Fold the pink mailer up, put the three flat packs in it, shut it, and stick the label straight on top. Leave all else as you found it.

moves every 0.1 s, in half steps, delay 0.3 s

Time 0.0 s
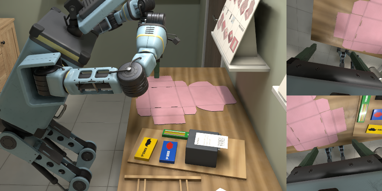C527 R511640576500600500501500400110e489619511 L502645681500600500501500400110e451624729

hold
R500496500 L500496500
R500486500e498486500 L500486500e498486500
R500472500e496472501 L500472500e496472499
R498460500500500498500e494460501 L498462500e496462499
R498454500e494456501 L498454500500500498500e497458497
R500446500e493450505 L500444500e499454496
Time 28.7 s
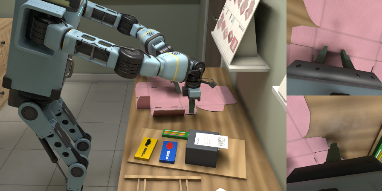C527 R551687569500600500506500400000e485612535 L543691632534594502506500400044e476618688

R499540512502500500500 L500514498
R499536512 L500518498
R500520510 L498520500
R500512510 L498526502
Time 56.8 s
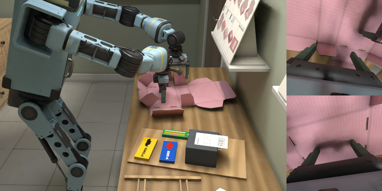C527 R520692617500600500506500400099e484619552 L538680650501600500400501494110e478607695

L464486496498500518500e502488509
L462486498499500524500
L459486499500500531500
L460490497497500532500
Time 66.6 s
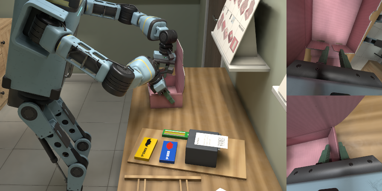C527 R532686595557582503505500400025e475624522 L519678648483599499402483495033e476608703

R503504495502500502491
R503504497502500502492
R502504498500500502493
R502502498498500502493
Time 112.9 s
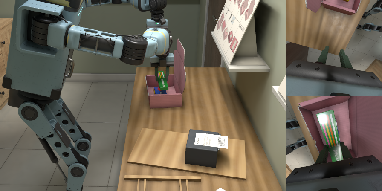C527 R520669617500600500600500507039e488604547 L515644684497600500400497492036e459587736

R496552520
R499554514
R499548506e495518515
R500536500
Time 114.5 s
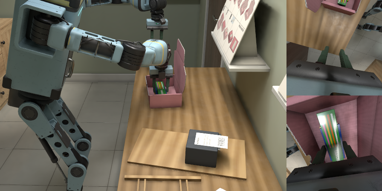C527 R519686621500600500600500508054e486613554 L515644684497600500400497492036e459587736

R499424494500500500503 L509488467500500498500
R505420475e511454468 L510486461500500498500
R510424451500500500495 L513482458500500498500
R514432435 L520482455501500496500
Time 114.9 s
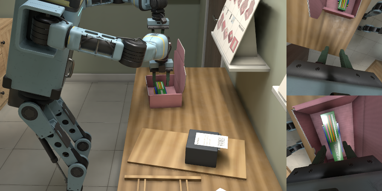C527 R519673620500600500600500507054e488607550 L517642678498600500400498493036e462586732

R514440427 L526486456e526488465
R514442423500500500505 L529488459500500498500e526488463
R514442423498500500505 L533492462e527494461
R514444425498500500505 L537498469500500498500e525500460
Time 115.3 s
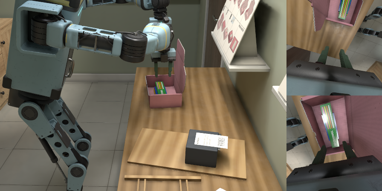C527 R521657607501600500600499507049e489598537 L521638669500600501400500492036e468584725

R516442426500500500505 L542500476e521500461
R526444428500500500505 L541504482e518500465
R536452438500500500507 L535506487
R555470471 L529504490
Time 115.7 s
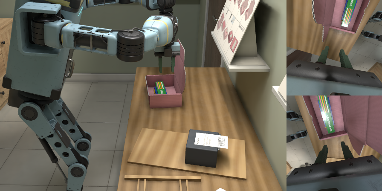C527 R525644590501600500600499507039e486591523 L529637662501600501400501492036e474583716

R571490503 L522502492
R563504520 L515506497
R545506520 L511504498
R524504511 L507500497
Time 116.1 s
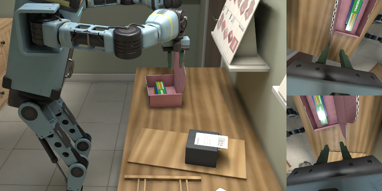C527 R536637583501600500600499507036e486588524 L535638659501600501400501492036e477584710

R509502504
R504502501
L500502500
hold
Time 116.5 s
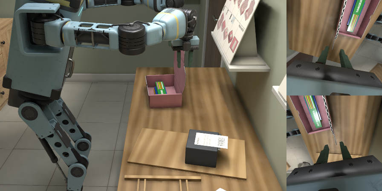C527 R543638586501600500600499507036e488588530 L537638659501600501400501492036e477584708

hold
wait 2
L500498500
hold
hold
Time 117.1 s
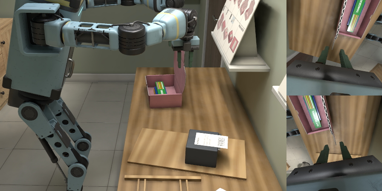C527 R543638586501600500600499507036e488588530 L537638659502600501400502492036e477584708

hold
R508518502499500506503 L508518502499500506503
R514534503500502510494e506508530 L514538503498500510494
R510544502500502508494 L510548502498500508500
R502540498500500502494 L504540501500500502494
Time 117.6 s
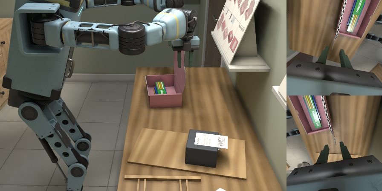C527 R543639586501600500600499507036e489589532 L537638659501600501400501492036e478585707

R498532500500500500494 L496530499
R498520500 L496518499500502500494
R498512500500500500494 L500512500
R500508500 L502510500500500500494
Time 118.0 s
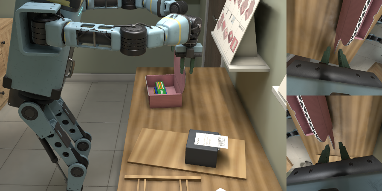C527 R545648586496600500600504507029e489592534 L539648659496600500400496492025e478589705

R500504500500500498494
R498502500500502498500 L498500500500496500496
R494500499498514500496 L494500499500486498500
R490498500498526500500 L490500498500474498497
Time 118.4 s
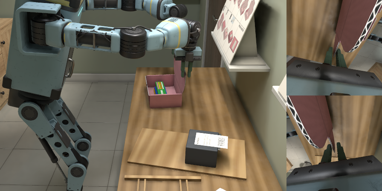C527 R545650586496600500600504507012e489593534 L539650659496600500400496493013e478591705

R487500501500532500497 L488500497500468500500
R487500501500534500500 L488500497502466500500e496494509
R487500501500534498500 L487500495500466498500e498492510
R487500503500534498500 L487500495500466498497
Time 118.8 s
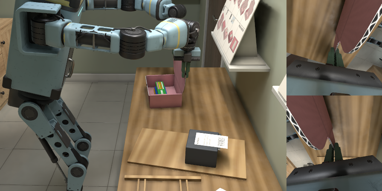C527 R543650586497600499600503493003e488593532 L537650659497600500402497479003e478591706

R487500505500534498500 L487500495500466498500
R485500505500534498504e498496489 L487500495500466498500
R485500505501534496500 L487500493500466498504
R487500505501534496500 L485500493500466498500
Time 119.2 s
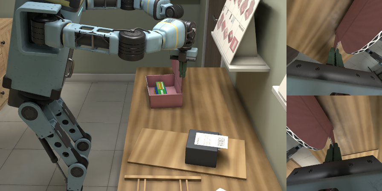C527 R540650586498600500595502468002e488594530 L534650658499600500411499455002e477590709

R486502507501534496500 L485502493500466498500
R486502507501534496500 L488502491499466496500
R486502507501534494500 L488502491499466496500
R486502507501534494500 L488502491499466496500
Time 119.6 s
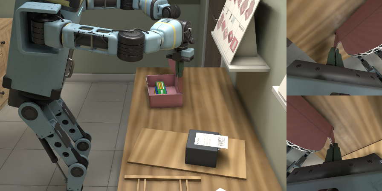C527 R537650587501600500583499445002e487594528 L531650657501600500425501434002e476590711

R486502509503534495500 L486502491499466496500e499496506
R486502509503534495500 L486502489499466496500
R488502510503532495500 L488502487497466493500
R488504510504532493500e497498495 L488504487497466493500
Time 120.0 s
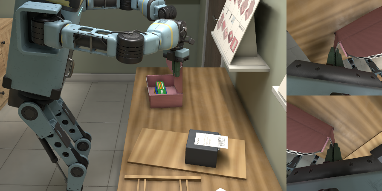C527 R534651589505600500566497425002e486595526 L529651654505600500445503417002e475590713

R487506512504534493500 L488504487497466493500
R487504512504534493500 L490504488495468493500
R487506512506534491500 L490506488495468493500
R489506512506534491500 L491504486496466491500
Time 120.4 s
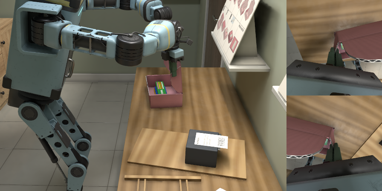C527 R531651591510599501545496411002e486596524 L526651652511599501468504405002e475591713

R491506512506532491500 L491506486494466491500
R491506512506532491500 L493506486494468491500
R491506512508532491500 L493506486494468491500
R490508510508530490500 L490508488492470488500e500504502
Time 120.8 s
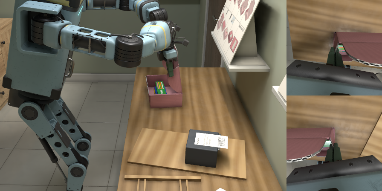C527 R528652594517599501521498402002e485598524 L524653649517598502494503400002e474592714

R485514505507520479500e495508487 L483514492496482479500
R477520501502506470500 L476520497500494469500
R474524498501500465500 L474524498501498465500
R476528497502500464500 L476528499501500465500
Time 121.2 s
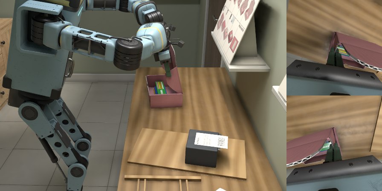C527 R526654596527596502498503400002e484600522 L522654646527596502516498401002e474594715

R480530498502500464500 L480528498501500465500
R482530498503502466500 L480530500503500466500
R482532498503502466500 L482530498503500466500e495534497
R484532499501500465500 L484532499501500465500e495536493
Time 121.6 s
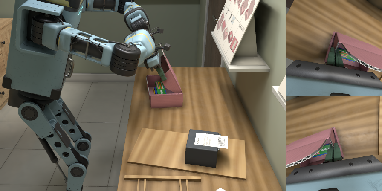C527 R521659596552586504499505400002e481606518 L517659646551586504516495401002e471600718

R488532499501500467500e489534506 L488532499501500467500
R490530498502500470500e490534508 L490530500502500470500
R494528499502500474500e490532508 L492526498502500474500
R494524499501500478500 L494522501501500478500
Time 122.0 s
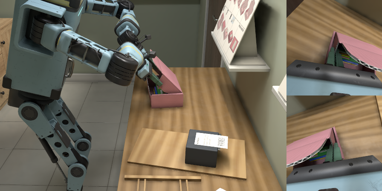C527 R517666596573568505500508400002e478614517 L513666646573568505515492401002e470608716

R496516499501502488500 L496514499501500486500
R500510500501502494500 L498508500
L500502500500500498500
hold
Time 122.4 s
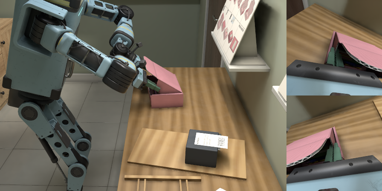C527 R515671595585553506502509400002e476620519 L512671646585553506513491401002e468615714

hold
R500502500500500502516 L498500500500500500516
R496500499500500502520 L496498499500500500520
R490496498 L492494498
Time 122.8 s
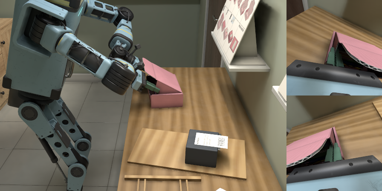C527 R515671596586551506502509400002e476621519 L511672646586551507513491401002e468615714

R484490499 L486490499
R474480498 L474482498500500502500
R462470498499500504500e503492497 L462470498499500504500
R454458496498500508500e505484497 L456458497498500508500e505482505
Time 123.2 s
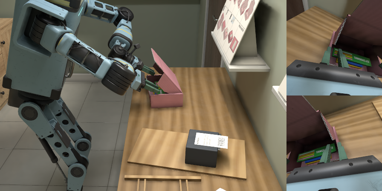C527 R513670595585552506502509400022e476621518 L510670645586551507513491401022e468615714

R457452491498500510505e504480491 L457454499499502512514
R484458470498492508500e493466456 L475466521505508513500
R513472448499482504506e473450415 L495486544513518517514
R525478442498466498500e451434387 L505496542518528520500
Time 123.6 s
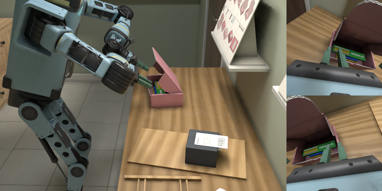C527 R504662594583556506502508400024e476618517 L500662645582556505512491401029e469612716

R522480447497450495504e427426380 L510498529522534523507
R521482451497444493500e414430387 L512504519521538525500
R520482453500444490500e408440405 L515506516520540523500
R520482453501446488503e410450425 L518508510518542522507
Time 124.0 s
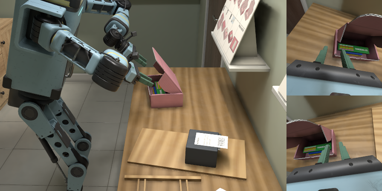C527 R508656583579556525526506404034e466605495 L501660653574568498493505400050e464600728

R522480454501446484500 L522508503516542522500
R524478454502446482504 L523508497514542519508
R526478454505446478500 L522514494514546519500
R528472465505446477504 L524512491512550519504
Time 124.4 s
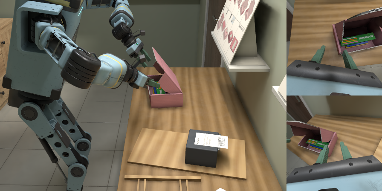C527 R512652573567549556563502422037e447594478 L505661655559580487461514409057e462588733

R523470489505444475500 L524512491510552519500
R519464514510446472500 L524512493509552516500e518456473
R513470535515450470500 L522512492507550516500
R509474545515456470500 L522510492503548513500
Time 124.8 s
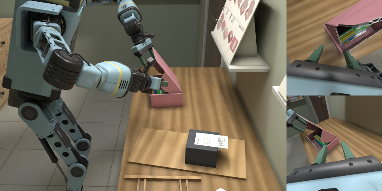C527 R518646566546536581588490454045e440594474 L510664653540589477429514431069e464580730

R504480548516458471500 L520510492499546512500
R504480550518460471500 L520510492500546510504e509540494
R503480552519462469500 L518512492498546510500e506566501
R503480552521462468500 L515520495496542509500e505564495
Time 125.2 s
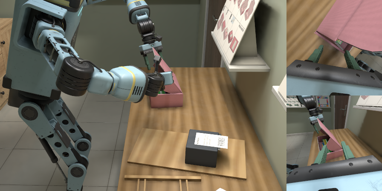C527 R520640574520519596595472486045e449603481 L515667652520593468408507462069e468576724

R501484543520468474500 L513524497497532505497e507546487
R501492523513482486500 L507530497498516502500e507530487
R499500506 L500532498
R498498500500500498500 L498524500500500500500
